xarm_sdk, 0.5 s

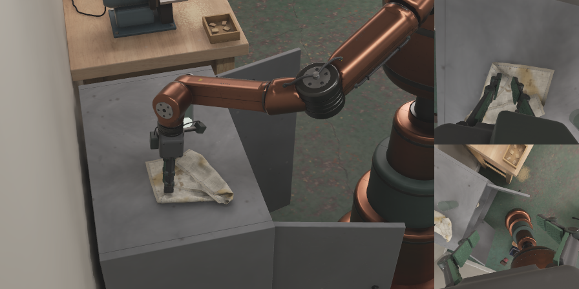R 502 94 1326, 0 0 -100, 0 -100 0, 138. L 487 741 939, 8 7 -99, 65 -76 0, 28. Camera -309 1710 2177, 41 -62 -67, -85 -53 -3
right.set_servo_cartesian([501.9, 94.4, 1325.9, -180.0, 0.1, 0.0])
right.set_gripper_position(850)
left.set_servo_cartesian([486.5, 740.5, 938.7, -179.9, -6.2, 40.3])
left.set_gripper_position(172)

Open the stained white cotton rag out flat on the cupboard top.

left.set_servo_cartesian([485.1, 741.9, 931.2, -179.8, -6.2, 40.4])
